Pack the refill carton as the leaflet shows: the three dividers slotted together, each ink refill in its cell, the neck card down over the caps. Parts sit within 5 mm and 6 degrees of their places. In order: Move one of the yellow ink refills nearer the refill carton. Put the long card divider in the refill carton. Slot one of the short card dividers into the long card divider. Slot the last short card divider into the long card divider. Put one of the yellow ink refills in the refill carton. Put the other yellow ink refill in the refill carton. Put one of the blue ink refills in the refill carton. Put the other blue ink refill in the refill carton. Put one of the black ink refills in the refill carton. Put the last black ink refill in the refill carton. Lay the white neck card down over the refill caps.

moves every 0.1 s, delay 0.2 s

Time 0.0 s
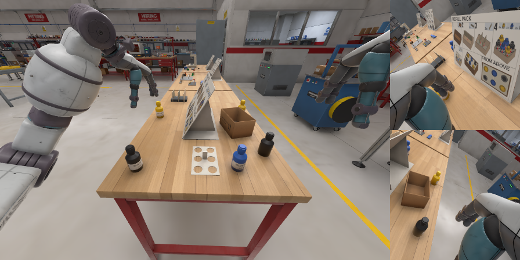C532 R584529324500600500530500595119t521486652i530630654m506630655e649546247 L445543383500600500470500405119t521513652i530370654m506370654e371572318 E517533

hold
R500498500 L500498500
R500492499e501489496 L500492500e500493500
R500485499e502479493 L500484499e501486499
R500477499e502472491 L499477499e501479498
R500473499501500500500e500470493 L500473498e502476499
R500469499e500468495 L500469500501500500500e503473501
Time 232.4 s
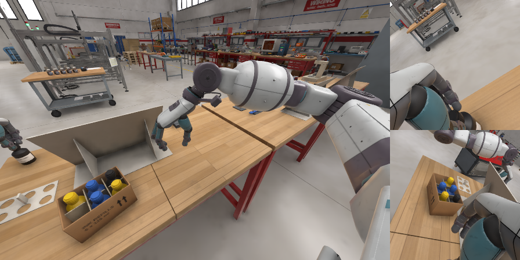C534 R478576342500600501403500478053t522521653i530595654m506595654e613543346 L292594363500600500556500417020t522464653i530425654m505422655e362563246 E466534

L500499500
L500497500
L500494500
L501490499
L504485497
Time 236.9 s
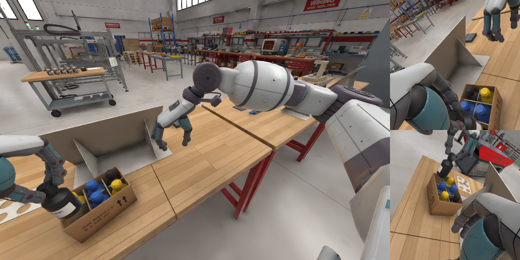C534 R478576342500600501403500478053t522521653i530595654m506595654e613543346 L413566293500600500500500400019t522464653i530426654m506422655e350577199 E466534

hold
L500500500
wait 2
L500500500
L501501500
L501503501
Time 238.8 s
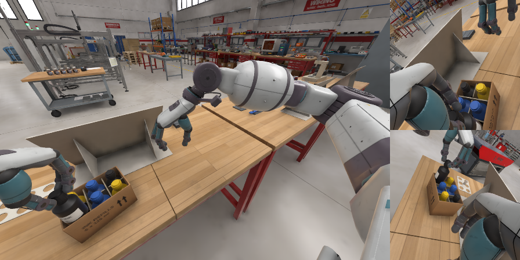C534 R478576342500600501403500478053t522521653i530595654m506595654e613543346 L414574293499600500500500400019t522464653i530426654m506422655e351582195 E466534

L500513500i499506498m500510495
L499515500
L499516500
L499516500
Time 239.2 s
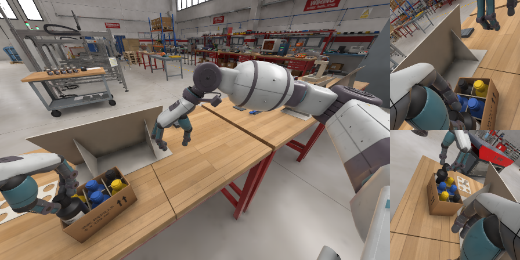C534 R478576342500600500403500478053t522521653i530595654m506595654e613543346 L414579294499600500500500400019t522464653i530426654m505423654e352585192 E466534

L500517500
L501516500
L501516500
L501513500
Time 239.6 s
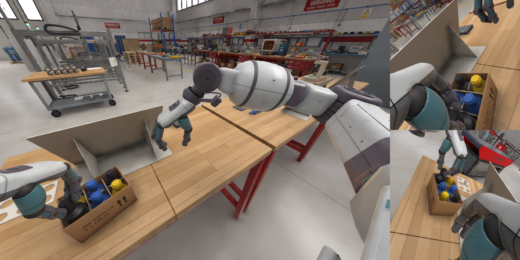C534 R478576342500600501403500478053t522521653i530595654m506595654e613543346 L414586294499600500500500400019t522464653i530426654m505423654e353588188 E466534

L501511500
L500508500
L500507500
L500505499
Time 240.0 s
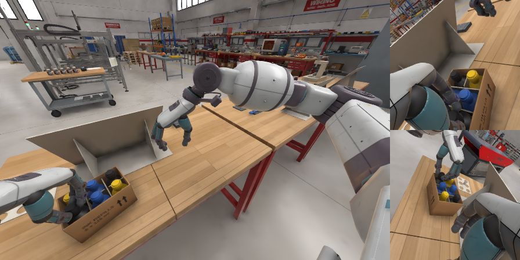C534 R478576342500600501403500478053t522521653i530595654m506595654e613543346 L414591294499600500500500400019t522464653i530426654m505423654e354590186 E466534

L500503499
L500501500
hold
hold
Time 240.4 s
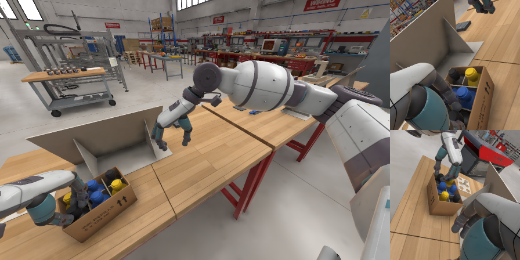C534 R478576342500600501403500478053t522521653i530595654m506595654e613543346 L414593294499600500500500400019t522464653i530426654m505423654e354591185 E466534

hold
Lt499492498i500503499m501505498
Lt501500500i500501500m500501500
Lt500501500i500499500m500499500
hold
Lt500501500i500499500m500499500
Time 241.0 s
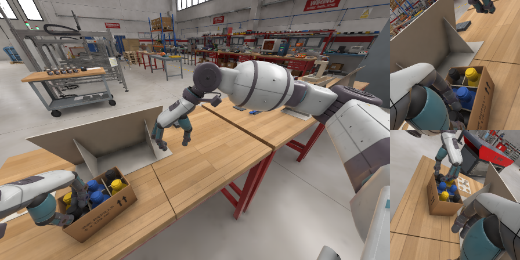C534 R478576342500600501403500478053t522521653i530595654m506595654e613543346 L414593294499600500500500400022t522465653i530425654m505421655e354591185 E466534

Lt500501500i500499500
Lt500504500i500496500m500497499
Lt500505500i500497500
hold
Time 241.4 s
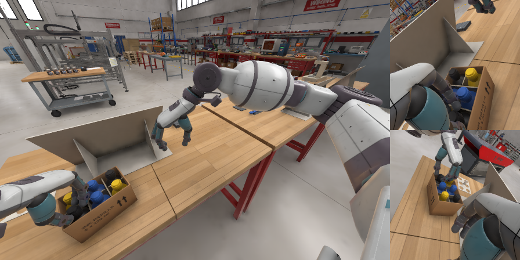C534 R478576342500600501403500478053t522521653i530595654m506595654e613543346 L414593294499600500500500400024t521466653i530422654m505419654e354591185 E466534

Lt500505500
Lt501500500i500498500
Lt500498500
Li500498500
Lt500497500
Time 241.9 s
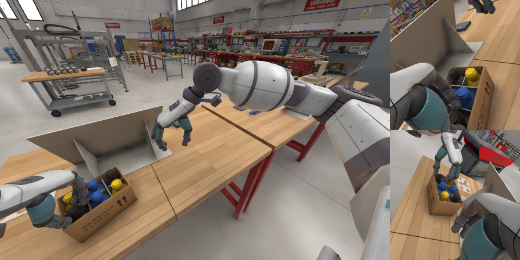C534 R478576342500600501403500478053t522521653i530595654m506595654e613543346 L414593294499600500500500400031t521469653i530419654m505417654e354591185 E466534

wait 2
L500499500
L500497500
L499494500m500500501
L499491500i500499500m501500501
L499488499
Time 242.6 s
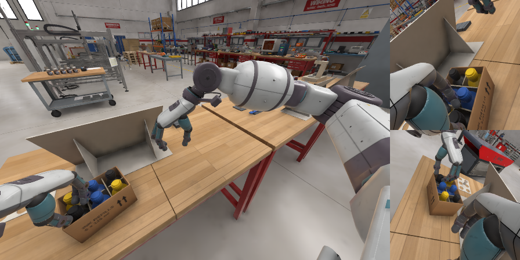C534 R478576342500600501403500478053t522521653i530595654m506595654e613543346 L414592294499600500500500400029t522467653i530418654m505417654e354590186 E466534

L498486498500501500500
L493486496500502500500
L488486493500503500500
L482488490500504500500
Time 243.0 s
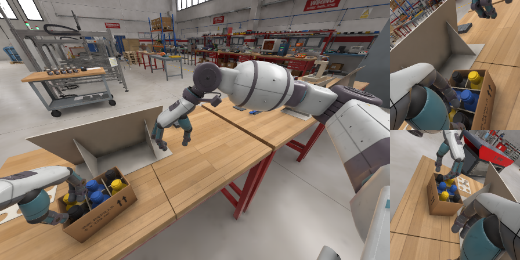C534 R478576342500600501403500478053t522521653i530595654m506595654e613543346 L414588293499600500500500400029t522467653i530417654m506417655e353588187 E466534

L477489488500506499500i500499500
L471493490500509499500i500500501
L467495494500511499500i500501500
L464499501500513499500i500501500
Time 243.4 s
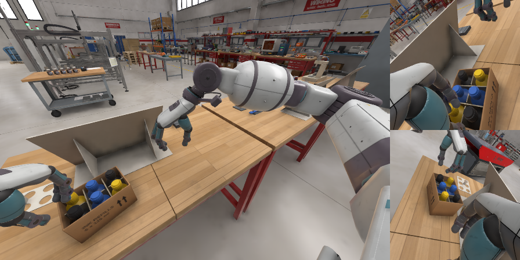C534 R478576342500600500403500478053t522521653i530595654m506595654e613543346 L406582289500600500492500400029t522467653i530417654m506417655e351582176 E466534

L463501506500514499500t500499500i500501500m500501500
L461505510500515499500t500497500i500502500
L460508512501516500500t500499500i500501500m500501500
L459510512501517500500t500498500i500502500m500501500
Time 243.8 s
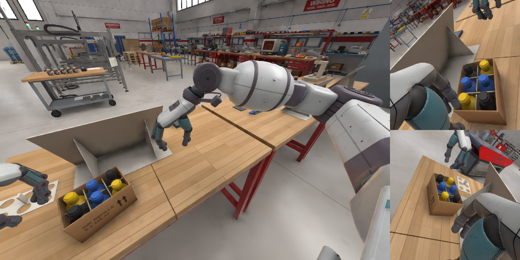C534 R478576342500600501403500478053t522521653i530595654m506595654e613543346 L393582289501600500476501403029t522467653i530418655m506417655e351581171 E466534

L460510511501517500500i500501500m500501500
L459509511501517500500t500497499i500502499
L460509513501517500500t499500500i500501500m500501500
L459509515501517500500i500499500
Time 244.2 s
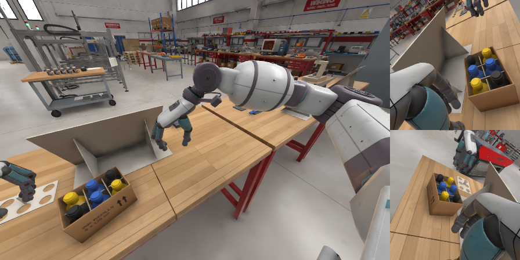C534 R478576342500600501403500478053t522521653i530595654m506595654e613543346 L375585294502600502451502413024t522464653i530420655m506419655e351583174 E466534

L460508517500517500500i500500501m500501500
L462509517500515500500t500498500i500501500
L465509517500514501500t501494499i500504499m500502499
L469511516500512501500t500500501i500500499m500501500
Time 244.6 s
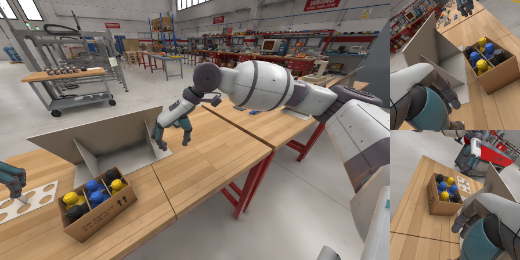C534 R478576342500600501403500478053t522521653i530595654m506595654e613543346 L359589300504600503432504427024t521464653i530420655m506420655e351584186 E466534

L472512517500511501500t500502500i500499500
L477515517500508501500i500498501
L481517517500506501500t500501500m500499500
L486518513500504502500
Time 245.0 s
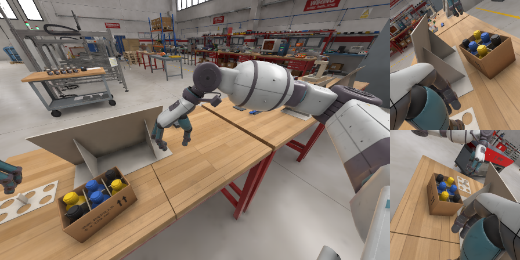C534 R478576342500600501403500478053t522521653i530595654m506595654e613543346 L346594307505600503421505440022t521463653i530421654m506421654e352584198 E466534

L490516509500503502500
L495514504500502501500
L497512502
L498509500
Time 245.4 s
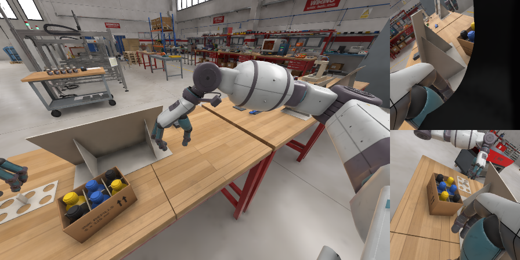C534 R478576342500600501403500478053t522521653i530595654m506595654e613543346 L341600312504600503417505444023t521464653i530421655m506420654e353584203 E466534

L499506500
hold
hold
hold
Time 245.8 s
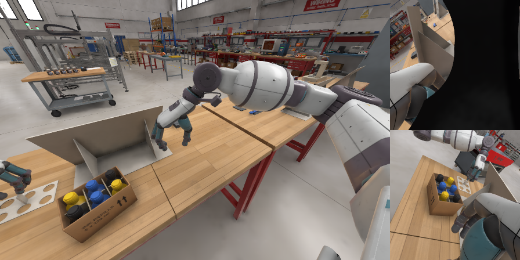C534 R478576342500600501403500478053t522521653i530595654m506595654e613543346 L340604312504600502417505445023t521464653i530421655m506420654e353586203 E466534

Le496492495
Le491482490
L500499500e489475487
Le489473488
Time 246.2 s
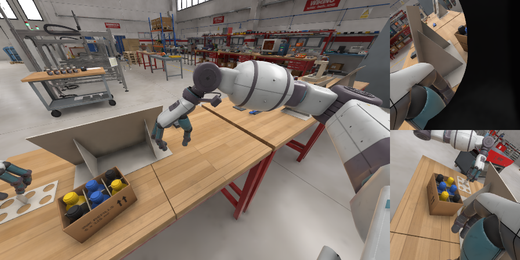C534 R478576342500600500403500478053t522521653i530595654m506595654e613543346 L340604312504600502417504445023t521464653i530421655m506420654e352582201 E466534

Le490473489
Le491475490
Le492475491
Le493475492
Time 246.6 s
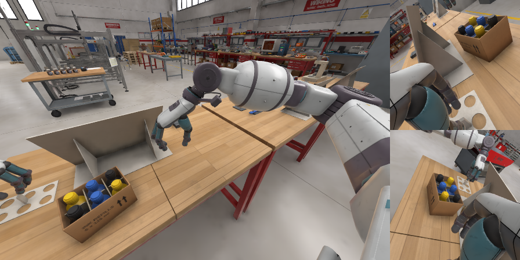C534 R478576342500600501403500478053t522521653i530595654m506595654e613543346 L340604312503600502417504445023t521464653i530421655m506420654e348572197 E466534

Le494474493
Le495475494
Le495475495
Le496476495
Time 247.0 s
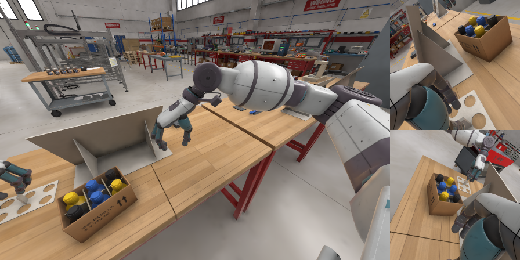C534 R478577342500600501403500478053t522521653i530595654m506595654e613543346 L340604312503600502417504445023t521464653i530421655m506420654e345562195 E466534

Le497477496
Le497475499
Le498477498
Le498476499
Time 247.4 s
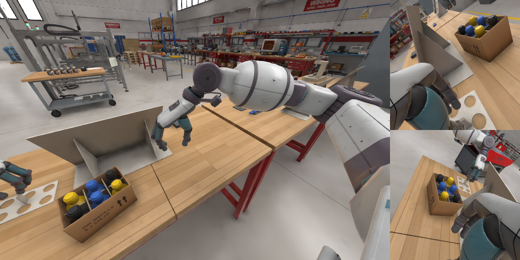C534 R478577342500600501403500478053t522521653i530595654m506595654e613543346 L340604312504600502417504445023t521464653i530421655m506420654e344552193 E466534

Le499480499
hold
L500500500
hold
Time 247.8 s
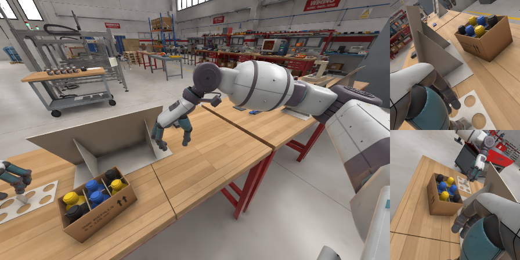C534 R478576342500600501403500478053t522521653i530595654m506595654e613543346 L340604312504600502417504444023t521464653i530421655m506420654e343545193 E466534

hold
hold
L501501500t500499500i500501500
L501502500t500498500i500502500m500502500
L500504500m500501500
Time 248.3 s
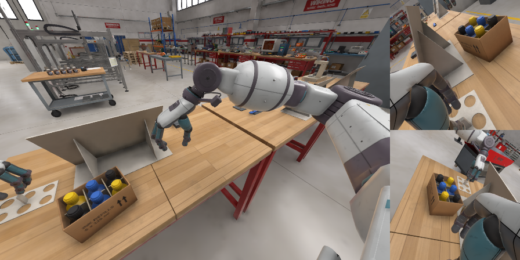C534 R478576342500600501403500478053t522521653i530595654m506595654e613543346 L340604312504600503417504445023t521464653i530421655m506420654e343544193 E466534

L500506501t500494499i500504499m500502500
L500508500t500498500i500502500m500502500
L501508500t500497499i500503499
L500508500t501493498i500505499m500503499
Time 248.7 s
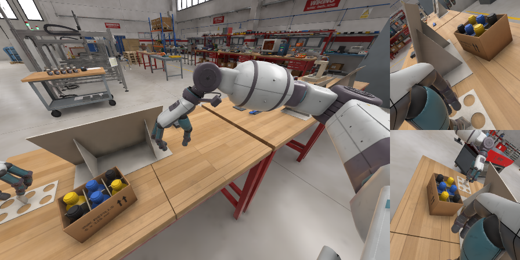C534 R478576342500600501403500478053t522521653i530595654m506595654e613543346 L340606312504600502417504445015t521459653i530424654m506422654e343545193 E466534

L500508500t500501500i500501500m499500500
L499508500t500498500i500501500m500501500
L500507499t499504502i500497501
L500505499
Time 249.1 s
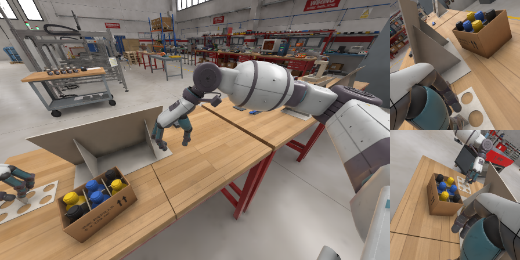C534 R478576342500600501403500478053t522521653i530595654m506595654e613543346 L340609312504600502417504445011t522457652i530427654m506424654e343547194 E466534

L500503500
Lt500501500i500499500
hold
hold
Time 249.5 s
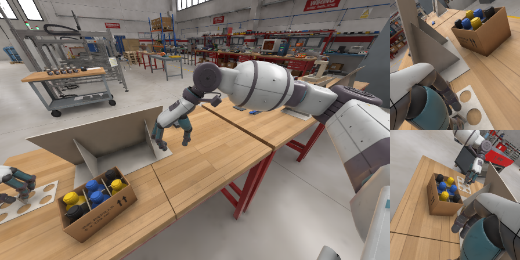C534 R478576342500600501403500478053t522521653i530595654m506595654e613543346 L340611312504600503417505445015t521460654i530425655m506424654e343548194 E466534

hold
L501500499
L501501498t500497500i500502500m500501500
Lt500494500i500505500m500504500
Li500505500m500504500
Lt500494500i500505500m500505500
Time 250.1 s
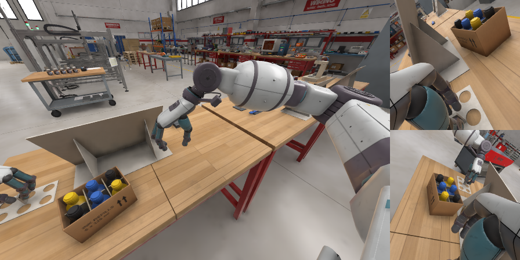C534 R478576342500600501403500478053t522521653i530595654m506595654e613543346 L341611312504600502417504444011t521457654i530426655m506426654e343548193 E466534

Lt500495500i500505500m500505500
Lt500499500i500506500m500505500
Lt500496498i500502499m500500499
Lt501490496i500504497m500501498
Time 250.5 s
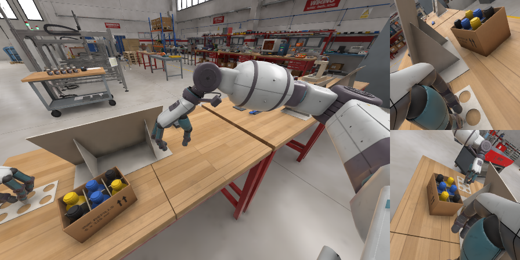C534 R478576342500600501403500478053t522521653i530595654m506595654e613543346 L341611312504600503417504445002t521454654i530431655m506430655e343548193 E466534

Lt502484494i499507496m500502498
Lm500504498
Lt501491498i500507498m500503499
Lt501492498i500507498
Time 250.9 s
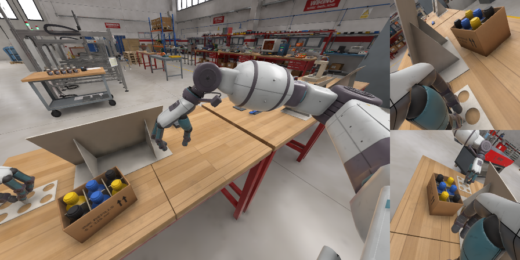C534 R478576342500600501403500478053t522521653i530595654m506595654e613543346 L341611312504600503417504445000t521451653i529431654m506430654e343548193 E466534

hold
hold
L500498500
L500497500
L500495500
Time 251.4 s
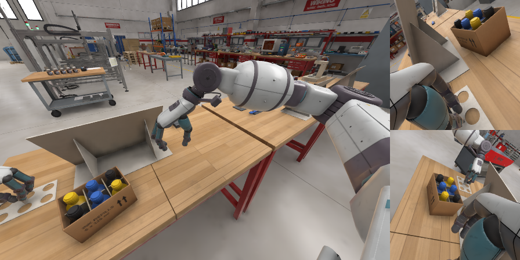C534 R478576342500600501403500478053t522521653i530595654m506595654e613543346 L341611312504600502417504445001t521452653i530431655m506430654e343548193 E466534

L501495500e500494499
L501491499
L502488497
L505485493500499500500
